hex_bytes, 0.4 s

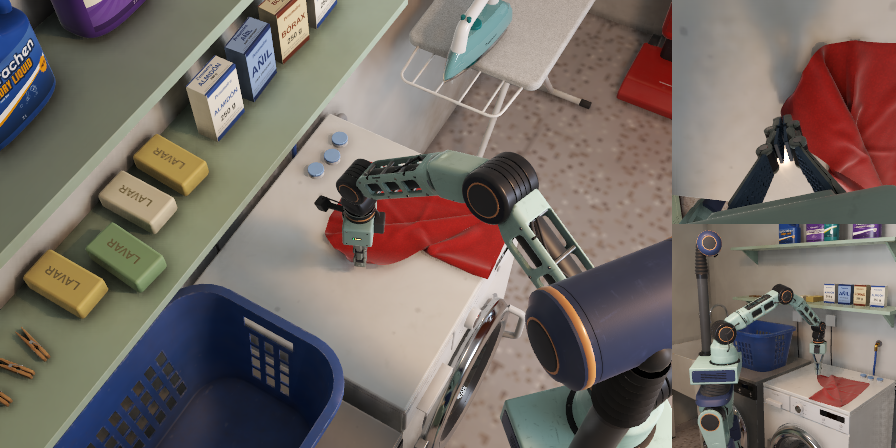R -16 1568 951, -1 100 0, 13 0 99, 2. Camera 2478, -4 83 55, 100 4 0

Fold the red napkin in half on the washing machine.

8239A75177B78BB7FCFFE
